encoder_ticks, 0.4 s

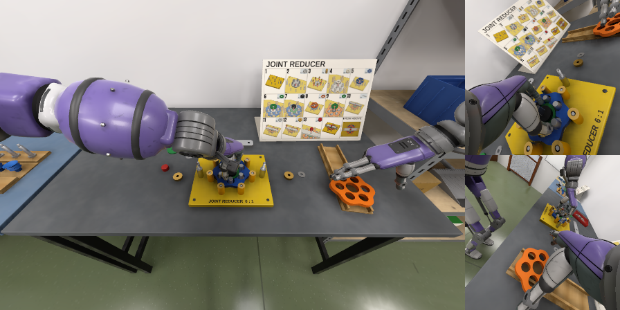R joints 109 82 -84 94 123 -77 -78, 426 -367 70, -1 -2 -100, 11 99 -2, 96, tips 25 -25 118, 27 143 98, 4 133 118, -10 35 63. L joints 130 32 -112 119 53 -54 70, 485 2 52, 1 1 -100, -85 53 0, 29, tips 15 -16 125, 15 -77 126, 6 -43 74, -10 -40 66. Torso joints 386. Base. Head 0 45. Camera 181 0 418, 71 0 -71, 0 -100 0
3287,2983,1097,3117,3449,1177,1165,96,25,-25,118,27,143,98,4,133,118,-10,35,63,3527,2417,776,3403,2648,1432,2850,29,15,-16,125,15,-77,126,6,-43,74,-10,-40,66,386,0,0,2048,2048,2560

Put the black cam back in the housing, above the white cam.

3287,2984,1097,3117,3449,1177,1165,96,26,-25,118,27,144,96,4,133,118,-10,35,64,3534,2419,780,3405,2659,1429,2845,28,15,-17,125,15,-77,126,6,-44,74,-10,-40,66,386,0,0,2048,2049,2559
